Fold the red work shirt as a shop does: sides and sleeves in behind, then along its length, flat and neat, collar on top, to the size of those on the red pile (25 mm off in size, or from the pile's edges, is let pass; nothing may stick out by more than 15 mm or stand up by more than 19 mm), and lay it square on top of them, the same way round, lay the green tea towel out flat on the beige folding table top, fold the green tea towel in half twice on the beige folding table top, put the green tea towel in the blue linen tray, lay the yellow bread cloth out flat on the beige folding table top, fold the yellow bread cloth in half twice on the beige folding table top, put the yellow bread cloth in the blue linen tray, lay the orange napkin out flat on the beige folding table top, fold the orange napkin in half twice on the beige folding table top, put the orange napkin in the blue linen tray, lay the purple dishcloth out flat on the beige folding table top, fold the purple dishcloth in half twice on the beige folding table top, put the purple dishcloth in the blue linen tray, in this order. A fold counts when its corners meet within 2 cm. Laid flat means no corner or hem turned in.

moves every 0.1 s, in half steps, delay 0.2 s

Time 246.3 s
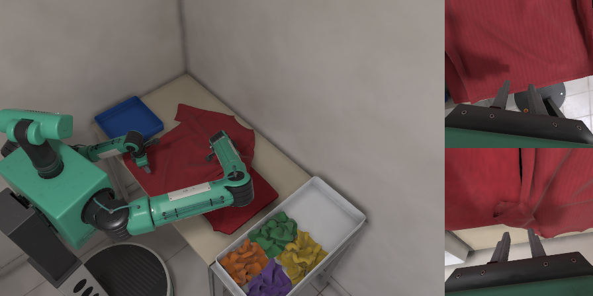C552 R510848515531590530433499574034e510759413 L407858503513599504529500404034e321849508

B520509574
B520509574
B519509569
B517508562
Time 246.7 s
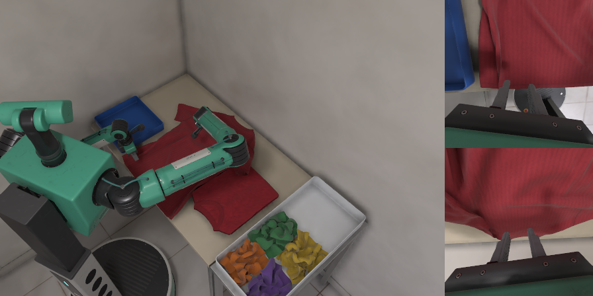C552 R486848554525590535419499559034e507759452 L388858521512599506548500412034e303849509

B514506552
B510504538
B506503523
hold
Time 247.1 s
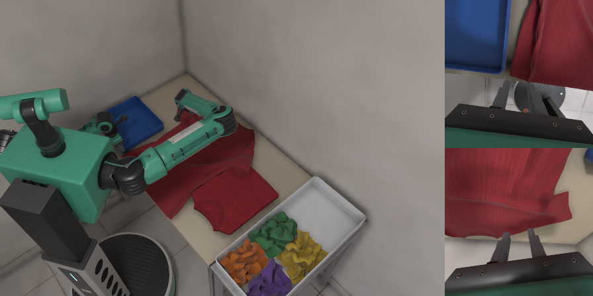C552 R461848582519590539410500544034e498759487 L369858532511599508562499422034e286849505

hold
hold
hold
hold
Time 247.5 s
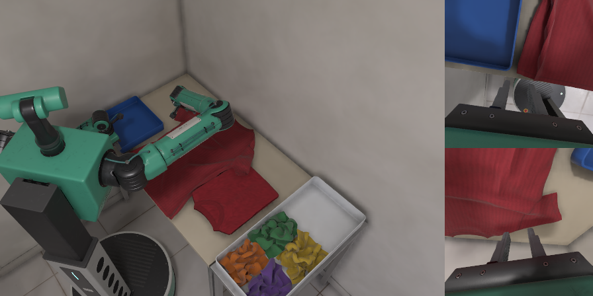C552 R456848585518590539409499542034e495759494 L366858533511599508564500424034e283849504

hold
hold
hold
R496500501 L500500498500504500500e495494511
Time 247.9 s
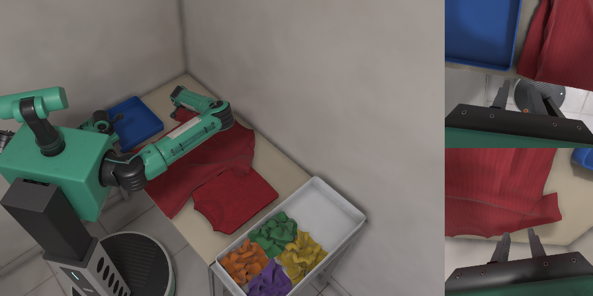C552 R456848586518590539409499542034e495759494 L366858534510599508564500424034e283849504

R495502507 L500500498500508500500e489486520
R490506514502498500500 L498502500500514502500e480476533
R485508520 L500504500500520502500e477468541
R479512527502498498500 L500508498500526502500e474464546
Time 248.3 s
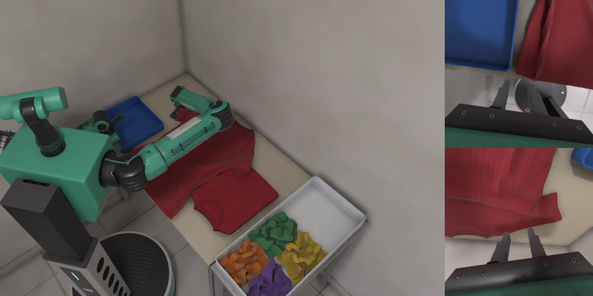C552 R456849587517590540409499542034e494760495 L367858534510599508560500420034e281846508

R478512531504498497500 L500508498498532502500e476460548
R478512533 L500508498499534504500e478456547
R480512533504498499500 L500506498499534504503e482454547
R478514533 L502506498501534504500e484454545
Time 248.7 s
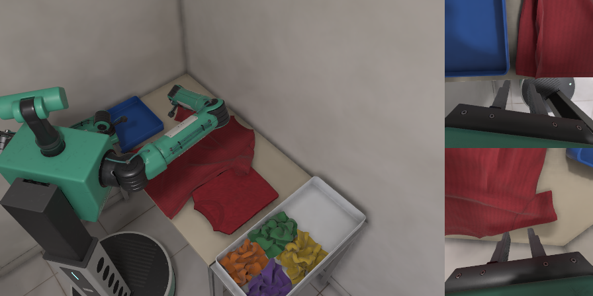C552 R452852594518589541409500540034e489762501 L367860534509599506542501409034e276838518

R478514531504498497500 L500508498500532502496e488458542
R478512533504496497500 L500508498498532502500
R478514533504496497500 L500508498499534504500
R478512533 L502506498501534504500
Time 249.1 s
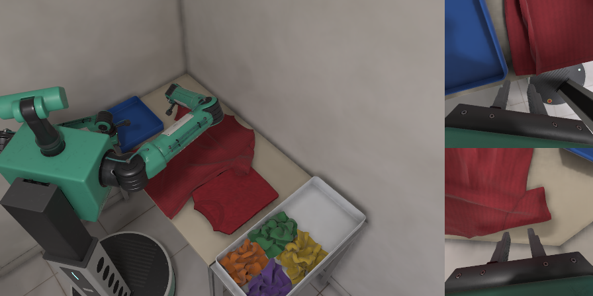C552 R448855600518588543408500539034e484764505 L367862534508600504522502402033e273831524

R478514533504498499500 L502506498501532504500
R478514533504498499500 L499508496499532504500
R480514531504498497500 L500508498499534504500
R482512533504498497500 L500508498500534502500
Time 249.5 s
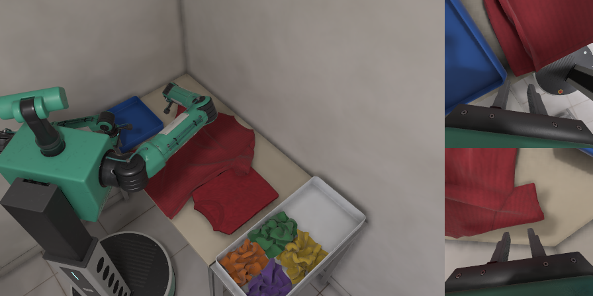C552 R444859608518587545407500537034e477768510 L368864533505600502497502400033e274828528

R480514533504498499500 L502510498500534502500
R480514531504498499500 L502510498501532504500
R480514531504496497500 L502508500501532504503
R482518531 L500510498501532504500
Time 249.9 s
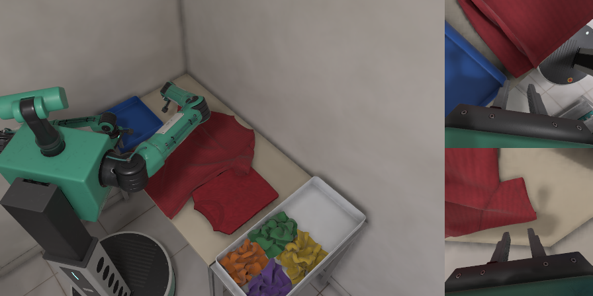C552 R440862615518586547407500536034e470772514 L368866533503600500473501404033e274826530

R482522529504498499500 L500514498499534504496
R485526526 L500520498500534502500
R489530524 L502524498500532500500
R489532524 L502530498500532500500
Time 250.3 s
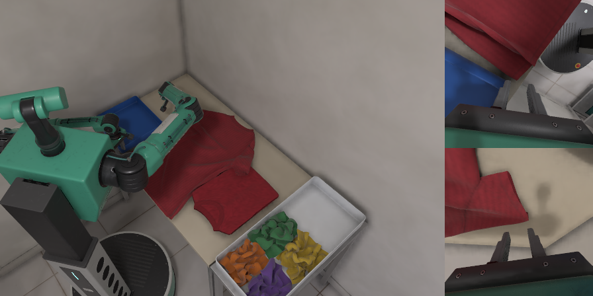C552 R436867622518585549406500534034e462777518 L368869534500600500450500413032e275823532

R489536522 L500532500500534500500
R493534519 L500530498500530500500
R494528515 L500524498500524500500
R497520508 L500516498500516500500
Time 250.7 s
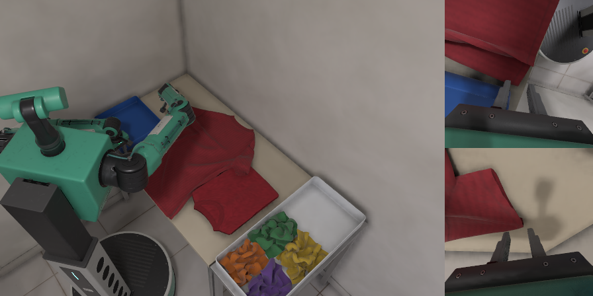C552 R434874627518585549406500534034e453785520 L368876534500600500431500427032e275823533

R497510505 L500508498500510500500
L500504498
L500500498
hold
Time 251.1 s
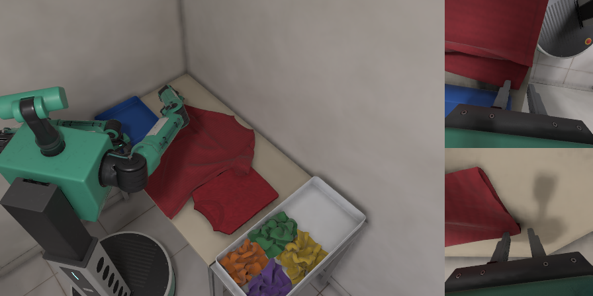C552 R434879630518585550406500534034e446790521 L368879534500600499424500435032e275822533

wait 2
R503500495 L502502500
R507504493 L506506499
R509506493 L508508499
R507504493 L508508497
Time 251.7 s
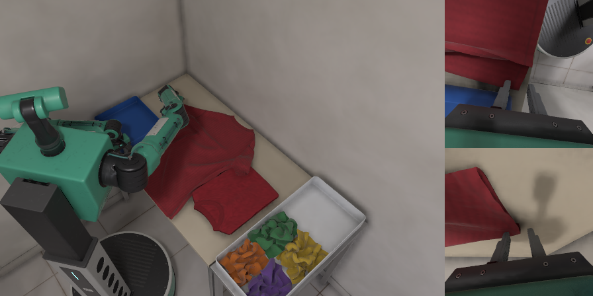C552 R434879630518585550406500534034e446790521 L368879534500600500424500435032e276823533

R505500493
hold
hold
hold
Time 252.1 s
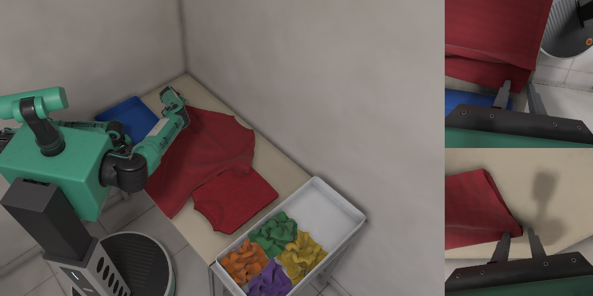C552 R435880629518585550406500534034e447791521 L370881534500600499424499435032e277823532

L500500500
L500504498
L500508498
L500510498
L500510498
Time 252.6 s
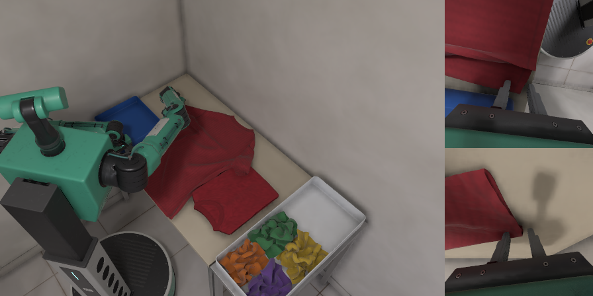C552 R435880629518585550406500534034e447791521 L370882534500600499424500435032e277823532

L500498498
hold
hold
hold
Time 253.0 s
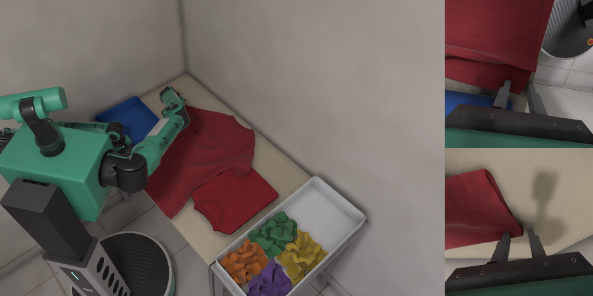C552 R435880629518585550406500534034e447791521 L370882534500600500424500435032e277824532

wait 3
R499500496
R499506496
R499510496
R499510496
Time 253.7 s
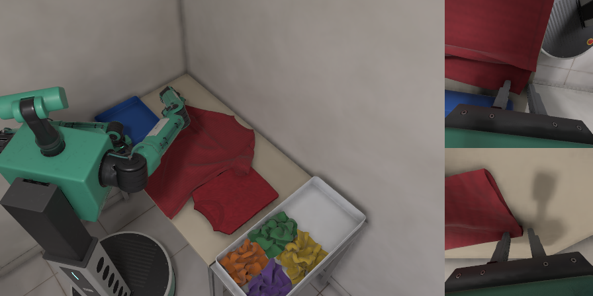C552 R435880629518585550406500534034e447791521 L370883534500600500424500435032e277824532

R499498496
hold
hold
hold
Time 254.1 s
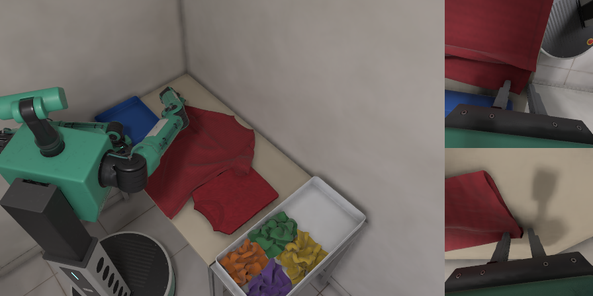C552 R435881629518585550406500534034e446792521 L370882534500600500424500435032e277824532

hold
R499498496
R499498496500500500493 L500498498500500500494
R495498497 L497498496
R494498499500500500493 L495498495500500500493
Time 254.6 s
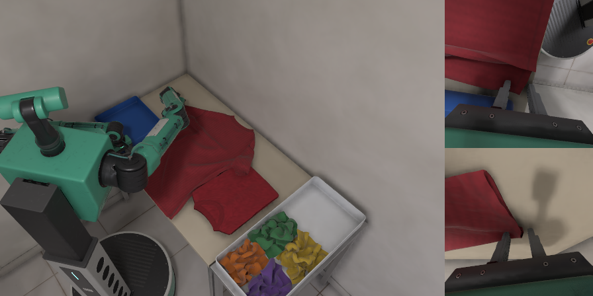C552 R435881629518585550406500534034e447792521 L370882534500600500424500435029e277824532

R492498499 L493500493
R490498499500500500494 L493500495500500500493
R490498499 L495500495
R492498499500500502495 L495498493500500500496
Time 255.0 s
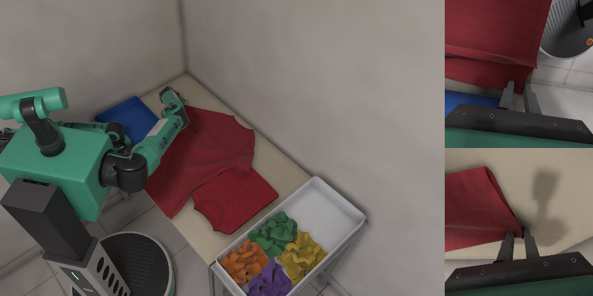C552 R434881629518585550406500534014e445792521 L369882533500600499424500435012e276824532

R496498499 L493498493
R494498499500500500495 L493500493500500500495
R492498499 L495500493
L495500495
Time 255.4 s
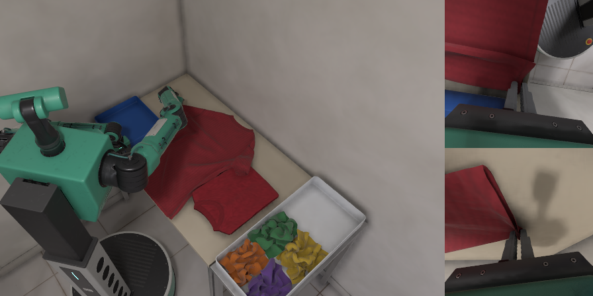C552 R433881630518585550406499534008e444792521 L368882532500600499424500435007e275824531

R495498497
hold
hold
hold
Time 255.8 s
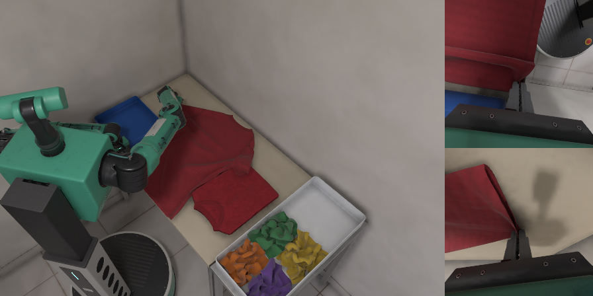C552 R432881630518585549406500534003e443792522 L367882531500600499424500435002e274824531

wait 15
R501490494 L500496498
R505482491500500502500 L501490496
R509466489499502504500 L503484495
R512452484497504506500 L505476493
R515438480497504506500 L507470491
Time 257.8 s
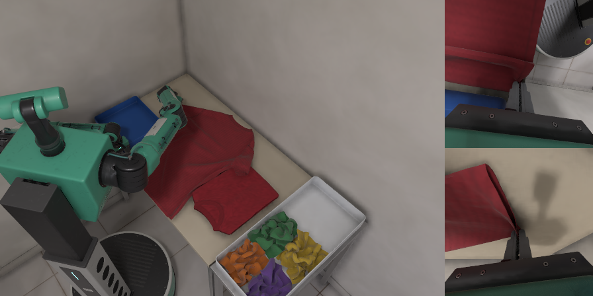C552 R432880630518585550406499534003e445791521 L367882531500600499424500435002e274824531

R521434473497504506500 L509468489
R524434468497504506500 L511468488502502500500
R527442464495504507500 L510470486
R533448461495504507500 L514474486
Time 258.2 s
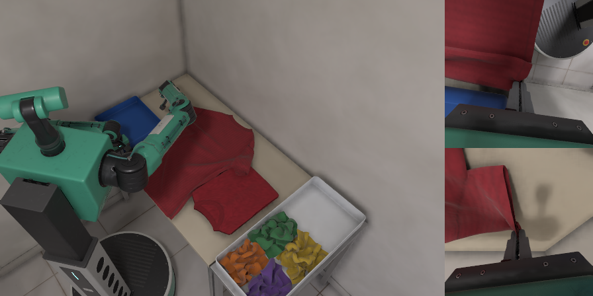C552 R435868626515587548407496537003e456782520 L368876530500600499424500435002e276823533

R538452456497504508500 L516476484
R540456454497506508500 L516476482
R542456452497506506500 L516478482
R540462452497504506500 L516482482
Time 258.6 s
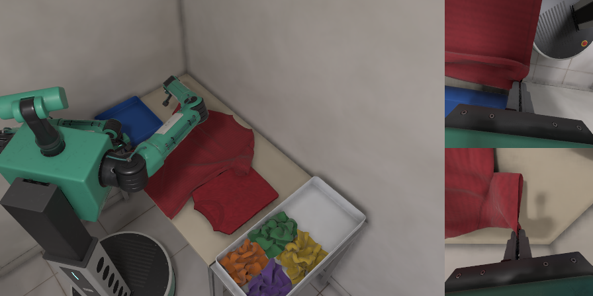C552 R443856617512589545409492540003e474771512 L372870527500600500423500436002e280822534

R544470450497504506500 L517484479
R545478447497504506500 L517488479
R547480445497504506500 L519490479
R547482443497504506500 L519490479
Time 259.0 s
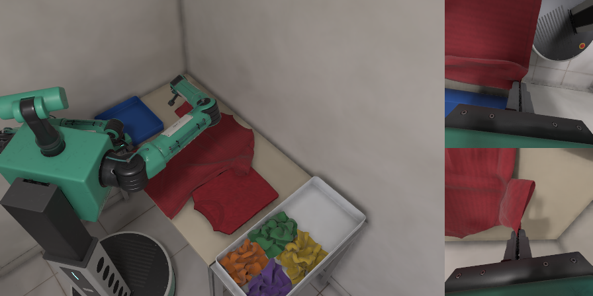C552 R451850609509590543411488543003e483767506 L375867524500600500423500436002e283822535

R545484445499504506500 L519490479
R545486445499504506500 L517492479
R545490445497504506500 L517496479
R547498445497504506500e536494453 L517498479
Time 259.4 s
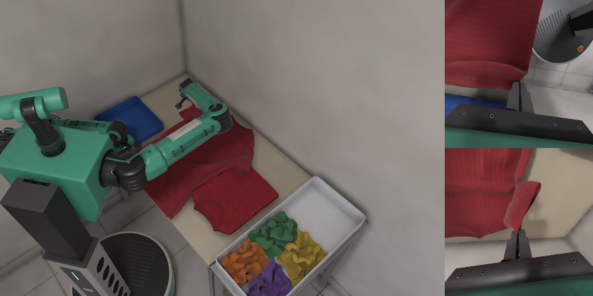C552 R462846596506591541413485546003e497764492 L380865519500600500423500436002e290823535

R549506443499504506500 L517500479
R547508443499504506500 L517502479
R547508443499506506500 L517502479
R545510445497506506500 L517504479
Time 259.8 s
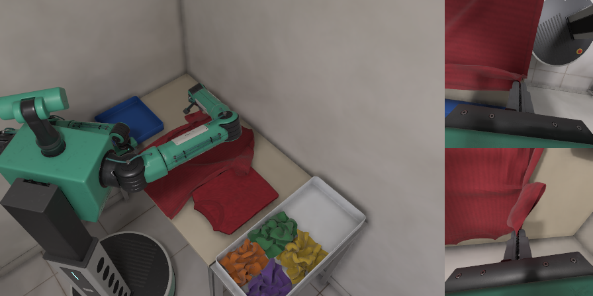C552 R471846586503592540415482549003e503763483 L383865516500600500423500436002e294825534

R543516448497504506500 L517506479
R542524450499504508500 L518510481
R540530450499506508500 L516512482
R540534452499506508500 L516514482
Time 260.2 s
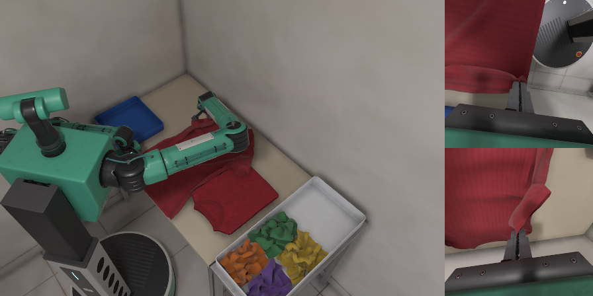C552 R481849575500592539417478552003e509765471 L388866512500600500423500436002e298826533

R538538452499506508500 L514516482
R535542457499506508500 L512518484
R531546461499506508500e505512481 L510522486
R526552468499506508500 L509526489
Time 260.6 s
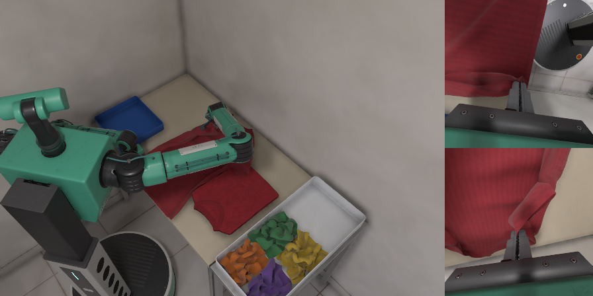C552 R490857565496592538421474555003e513768461 L391869508500600500423500436002e302828531

R519558473499506508500 L507528491
R515558478499506508500 L507526491
R512550482501506506500 L505522493
R508532487501504504500 L501514496
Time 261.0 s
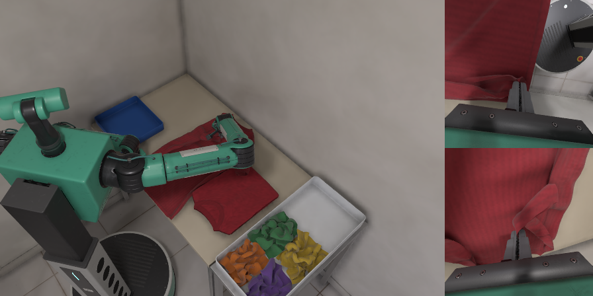C552 R496868558492592538425469559003e514771457 L394875506500600500423500436002e304830529

R503518492500504502500 L499508496
R501506496
R497502496500500500500 L498500498
hold
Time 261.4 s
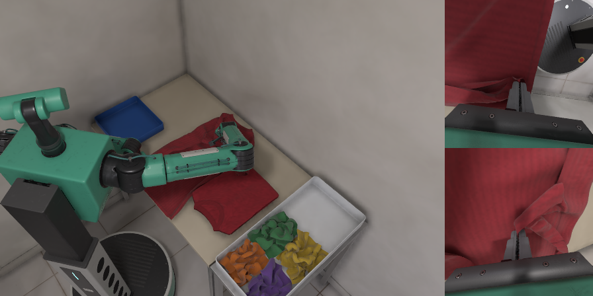C552 R499876556490592538428466561003e514775457 L395878505500600500423500436002e305831528

hold
R498496498
hold
R500494500500502500500
R500490502 L497500496
R503482508500504500500 L497500494
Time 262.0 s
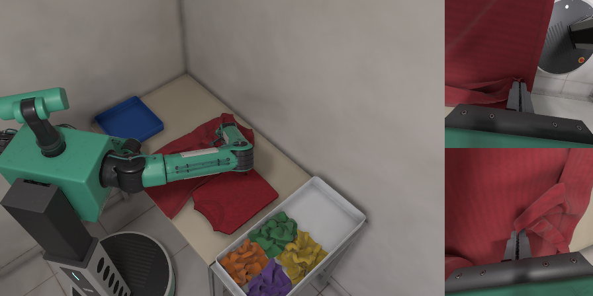C552 R499877555490592538428466561003e514775457 L395879505500600500423500436002e305831528

R506476511500506500500 L495498493
R510472513500510500500 L495498491
R512472515500510500500 L495498491
R513484508500508500500 L497500490
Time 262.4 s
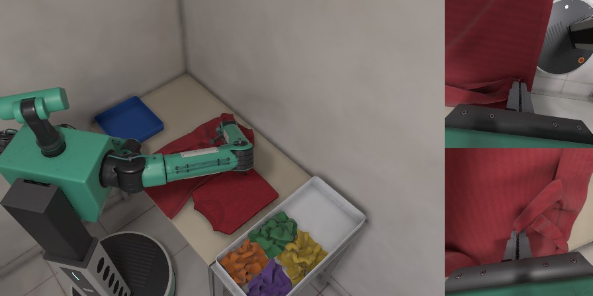C552 R500874557491592538431466564003e514774457 L394879504500600500423500436002e305832527

R514498502 L497500490
R518512496 L497502490
R519520491 L497502492
R517524490 L497502492
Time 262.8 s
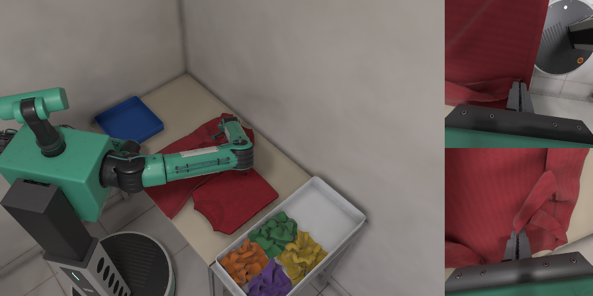C552 R503872559492592539434466567003e514774457 L394879502500600500423500436002e305832527

R513520490 L495500495
R509514493 L495500495
R505508495
hold
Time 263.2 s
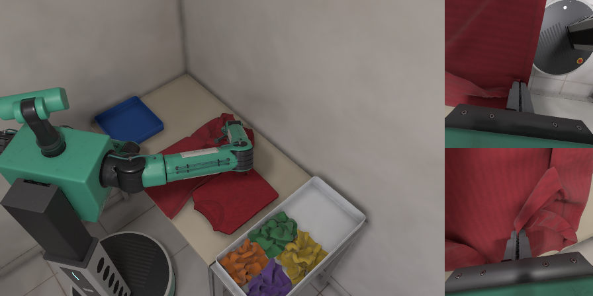C552 R507876558492592539434466567003e514776457 L394880501500600500423500436002e304833526

R497498496500502500500
hold
hold
R498498498500500500525 L498498498500500500526
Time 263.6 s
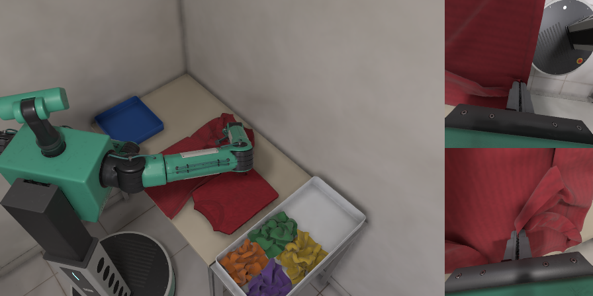C552 R508878557492592539434466567003e514776457 L393880501500600500423500436002e304833526

hold
hold
hold
hold
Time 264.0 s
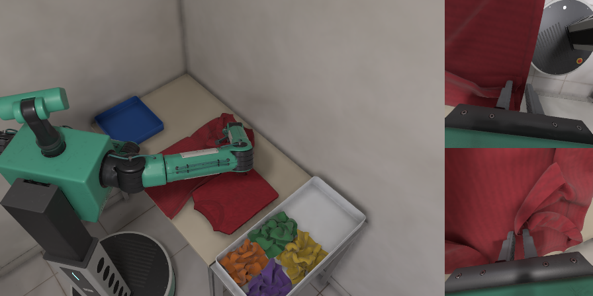C552 R508878557492592539434466568026e514776457 L393880501500600500423500436028e304833526

hold
hold
hold
R496496499
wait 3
R499486496 L498490498
R501474494 L498480498
R504456487e507478481 L498464500
R509442481 L496452503500498500500
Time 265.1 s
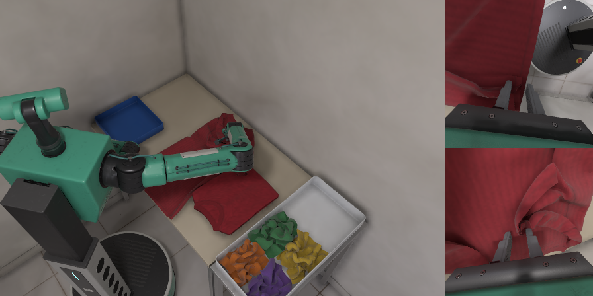C552 R508877557492592539434466568028e514776457 L393879501500600500423500436028e304833526

R514442470500500498500 L491450509500492500500
R517450461497500496500 L486458516500486500500
R522458453495502497500 L481466523500476498500e480480519
R524466450493502495500 L477474527499470496500e473472526
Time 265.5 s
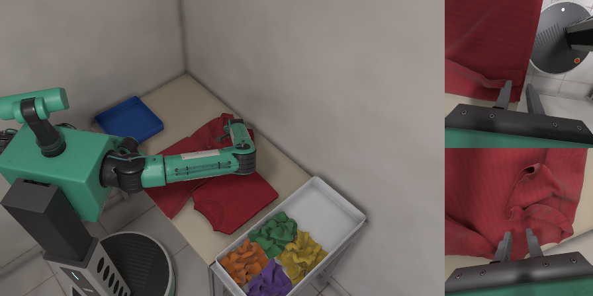C552 R511866552493592539434467568028e517770447 L393870502500600500426500433028e304830529

R523476448493502495500 L476482530497468496500
R523482448493500495500 L474488532498466498500
R525484446493502495500 L472490534500466498500
R525484444493502495500 L472490534500466498500
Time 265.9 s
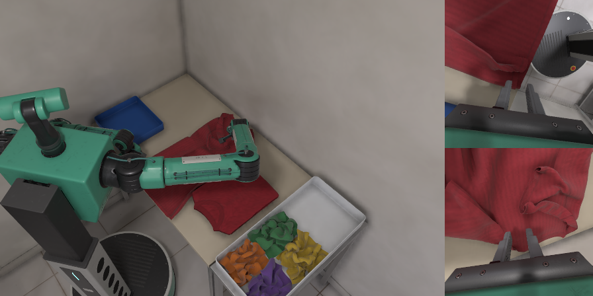C552 R516860542497594535434472570028e518767437 L388865508502600499442501419028e298827532

R527484444493502495500 L472490534500466498500
R525484444493502495500 L472488532499466496500
R525484444493502495500 L474488534499466496500
R525482444493502493500 L475488536500466498500
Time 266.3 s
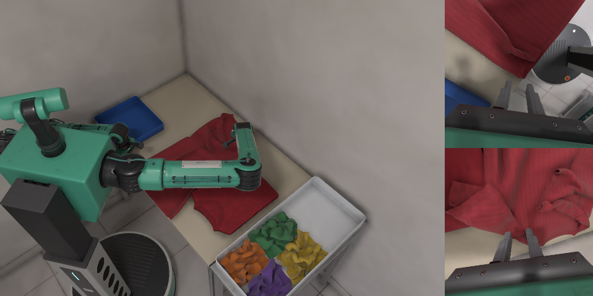C552 R521857532500595531434477572028e518766430 L384863515504600499461501408028e292828531

R525482446493502495500 L474490534500468498500
R525482446493502495500 L472490534500466498500
R525484444493502495500 L472488534499466496500
R525484444493500495500 L474488532499468496500
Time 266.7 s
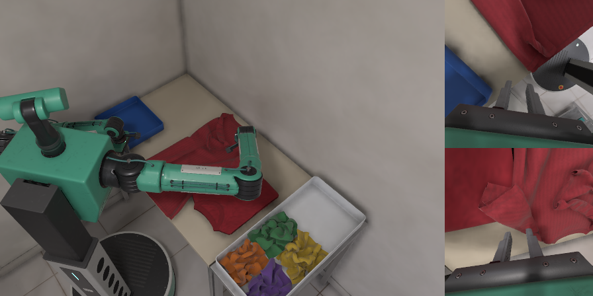C552 R526854521505596526434483573028e518765420 L379861522506600500484501401028e285828530

R524486450495500495500 L476490530500470498500
R518488457495502495500 L479492525500474498500
R512490470 L486494518500482498500
R505492481498500498500 L491496509500490498500
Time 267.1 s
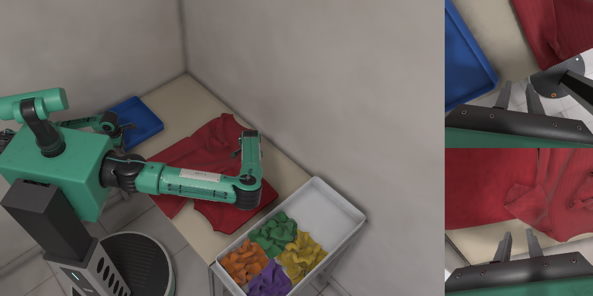C552 R533851509509597522434489574028e517764409 L373859530508600501510500401028e278828529

R503496490 L495498505500496500500
L496498501500498500500
hold
hold
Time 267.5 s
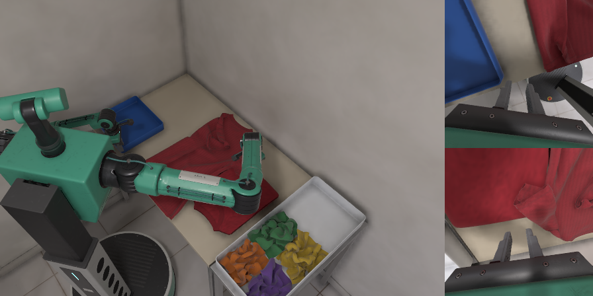C552 R534850505510597520434491575028e516764407 L372858532508600501517500401028e277828528

R493500505 L501500494
R488502514 L506504487500496502500e510498503
R481508525498502498500 L515508478500494502500e519492509
R475514536496502499504 L522510471498490502500e526490515
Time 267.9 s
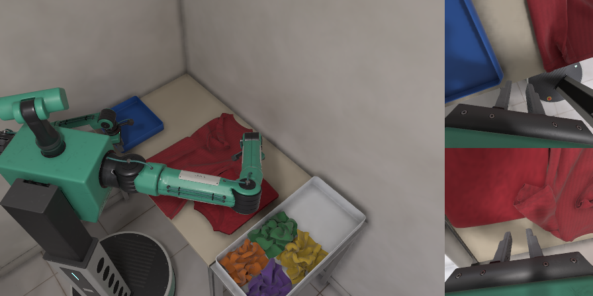C552 R534851506510597520434491575028e516764408 L372858532508600501518500402028e277828528

R466518549496500499500 L531514461499488504500
R462518560496500499497 L536516455499486504500e549502507
R458520562496500499500e506502586 L537518448499484504500e552496509
R458522562494502497500 L538520450499484504503
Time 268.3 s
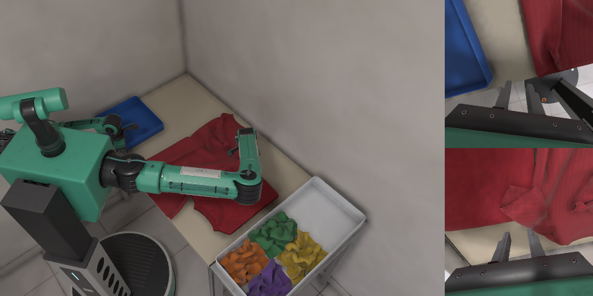C552 R528854515511598517435494575032e518765417 L378861525505600501525500403028e283828530

R460522560 L536522451499484504500e552510495
R457526558496500499500 L533522449499484504496e551500503
R457526558496500499500 L534522453499486504500
R457528558496500499504 L532524455498486502500
